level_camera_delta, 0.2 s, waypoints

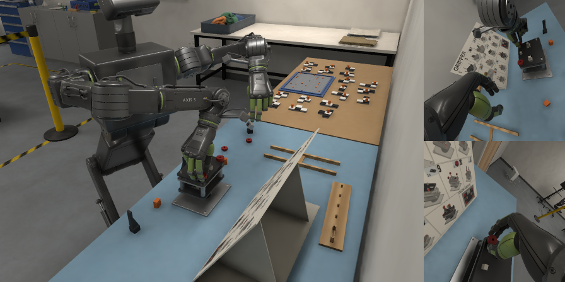R -36 540 752, 0 100 -1, -53 0 -85, 17, tips 14 31 124, 24 62 126, 6 63 125, -10 42 56, -22 42 51. L 134 458 972, 1 100 -1, -2 1 100, 30, tips 16 -24 124, 23 -69 126, 6 -69 126, -9 -40 66, -21 -39 60. Base. Camera 673, -1 50 87, 100 2 0

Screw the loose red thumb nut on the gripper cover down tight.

R500500501501500500514t501492500i499509500m500508500r500498503l501498502 L501500500500500501499t500499500i500501499m500500500r500501499l500500499 B500500500
